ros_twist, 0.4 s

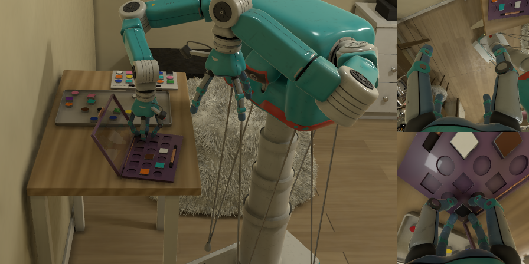R 388 -195 25, 0 0 -100, 79 -61 0, 33, tips 0 -23 124, 23 0 123, 0 24 123, -23 0 123. L 432 243 359, 0 0 -100, 0 -100 0, 126, tips 0 73 123, 73 0 123, 0 -73 123, -73 0 123. Base. Camera 1069 1075 911, -49 -70 -52, -84 54 6

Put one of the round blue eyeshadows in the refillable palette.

right_twist: {linear: {x: -0.009, y: -0.023, z: 0.045}, angular: {x: 0.00, y: 0.00, z: -0.19}}
right_gripper: {position: 0.033}
right_thumb: {thumb_x: 0.000, thumb_y: 0.000, thumb_z: 0.000}
right_index: {index_x: 0.000, index_y: 0.000, index_z: 0.000}
right_middle: {middle_x: 0.000, middle_y: 0.000, middle_z: 0.000}
right_ring: {ring_x: 0.000, ring_y: 0.000, ring_z: 0.000}
left_twist: {linear: {x: 0.000, y: 0.000, z: 0.000}, angular: {x: 0.00, y: 0.00, z: 0.00}}
left_gripper: {position: 0.126}
left_thumb: {thumb_x: 0.000, thumb_y: 0.000, thumb_z: 0.000}
left_index: {index_x: 0.000, index_y: 0.000, index_z: 0.000}
left_middle: {middle_x: 0.000, middle_y: 0.000, middle_z: 0.000}
left_ring: {ring_x: 0.000, ring_y: 0.000, ring_z: 0.000}
cmd_vel: {linear: {x: 0.000, y: 0.000}, angular: {z: 0.000}}
